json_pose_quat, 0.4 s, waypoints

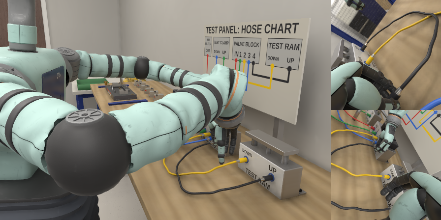R 525 -169 138, 0 0 -100, 54 84 0, 44, tips 13 11 104, 20 68 105, 5 67 105. L 586 113 50, 8 2 -100, -22 98 1, 8, tips 13 -26 106, 21 -47 105, 5 -47 106. Base. Camera 334 -733 411, 9 96 -27, 100 -9 0
{"right": {"position": [0.525, -0.169, 0.138], "rotation": [0.001, -0.280, -0.960, -0.002], "gripper": 0.044, "thumb": [0.013, 0.011, 0.104], "index": [0.020, 0.068, 0.105], "middle": [0.005, 0.067, 0.105]}, "left": {"position": [0.586, 0.113, 0.050], "rotation": [0.040, -0.108, 0.993, 0.007], "gripper": 0.008, "thumb": [0.013, -0.026, 0.106], "index": [0.021, -0.047, 0.105], "middle": [0.005, -0.047, 0.106]}, "base": [0.000, 0.000, 0.000]}

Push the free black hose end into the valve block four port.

{"right": {"position": [0.525, -0.169, 0.137], "rotation": [0.000, -0.281, -0.960, -0.001], "thumb": [0.013, 0.010, 0.104], "middle": [0.005, 0.068, 0.105]}, "left": {"position": [0.576, 0.110, 0.048], "rotation": [0.045, -0.119, 0.992, 0.007], "gripper": 0.011, "thumb": [0.013, -0.025, 0.106], "index": [0.021, -0.048, 0.105], "middle": [0.005, -0.049, 0.106]}, "base": [0.000, 0.000, -0.001]}
